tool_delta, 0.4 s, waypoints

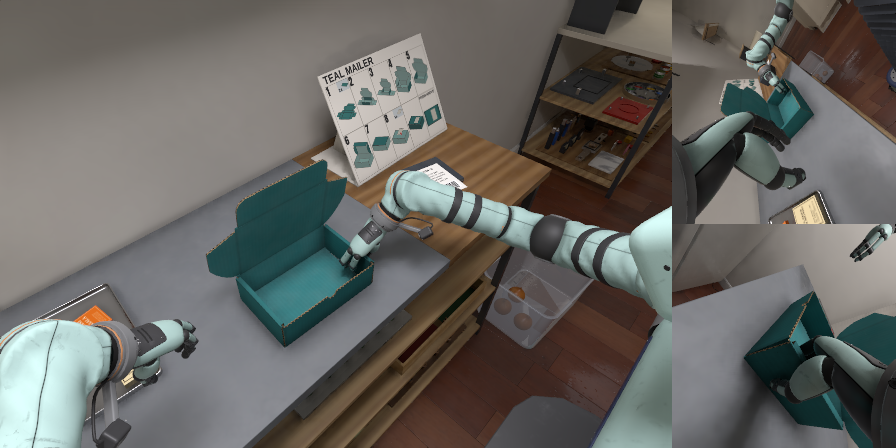R 43 698 618, -18 97 19, -77 -2 -63, 4, tips 14 33 103, 18 49 104, 3 50 104. L -224 525 288, -20 97 15, -61 0 -80, 36, tips 13 -15 104, 18 -64 105, 4 -63 105. Base. Camera 1575, 0 68 73, 100 0 0

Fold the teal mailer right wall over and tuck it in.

R478508506500500500496t503524488i499486494m501492496 L477556498500500503501t500500500i500499500m500500500 B500500500
